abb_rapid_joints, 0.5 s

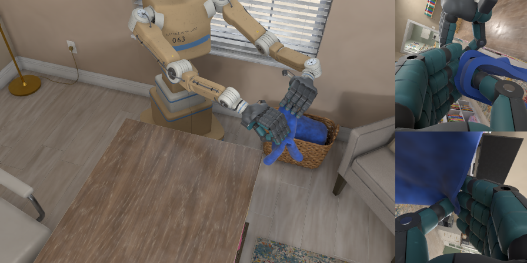R joints 76 4 36 31 -27 -23, 951 27 997, 88 42 -23, 17 19 97, 1, tips 0 -25 177, 43 2 183, 14 2 183, -14 2 183, -43 2 183. L joints 67 28 39 95 -65 -45, 857 146 1015, 52 -84 -17, -44 -9 -89, 2, tips 0 19 180, 43 -8 184, 14 -8 184, -14 -8 184, -43 -8 184. Torso joints 367. Camera 1728 -750 2145, -61 31 -73, 45 89 0
T_ROB_R: MoveAbsJ [75.8,3.9,35.7,30.5,-27.5,-23.4], vmax, fine, tool0;
T_ROB_R: g_MoveTo 1.4;
T_ROB_R: Set_thumb [0.0,-25.0,177.0];
T_ROB_R: Set_index [42.7,2.2,183.4];
T_ROB_R: Set_middle [14.2,2.3,183.4];
T_ROB_R: Set_ring [-14.2,2.3,183.4];
T_ROB_R: Set_little [-42.7,2.2,183.4];
T_ROB_L: MoveAbsJ [67.4,28.3,39.3,94.7,-65.2,-44.6], vmax, fine, tool0;
T_ROB_L: g_MoveTo 1.7;
T_ROB_L: Set_thumb [0.0,19.1,180.3];
T_ROB_L: Set_index [42.7,-8.4,184.1];
T_ROB_L: Set_middle [14.2,-8.5,184.2];
T_ROB_L: Set_ring [-14.2,-8.5,184.2];
T_ROB_L: Set_little [-42.7,-8.4,184.1];
Set_torso [367.3];

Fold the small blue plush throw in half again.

T_ROB_R: MoveAbsJ [76.1,2.9,30.3,33.5,-22.0,-27.3], vmax, fine, tool0;
T_ROB_R: g_MoveTo 0.0;
T_ROB_R: Set_thumb [0.0,-7.8,171.2];
T_ROB_R: Set_index [42.7,-7.1,178.9];
T_ROB_R: Set_middle [14.2,-7.1,178.9];
T_ROB_R: Set_ring [-14.2,-7.1,178.9];
T_ROB_R: Set_little [-42.7,-6.5,178.6];
T_ROB_L: MoveAbsJ [66.9,27.7,35.4,96.2,-64.9,-49.2], vmax, fine, tool0;
T_ROB_L: g_MoveTo 0.0;
T_ROB_L: Set_thumb [0.0,-6.6,168.5];
T_ROB_L: Set_index [42.7,3.2,179.2];
T_ROB_L: Set_middle [14.2,3.2,179.2];
T_ROB_L: Set_ring [-14.2,3.2,179.2];
T_ROB_L: Set_little [-42.7,3.3,179.1];
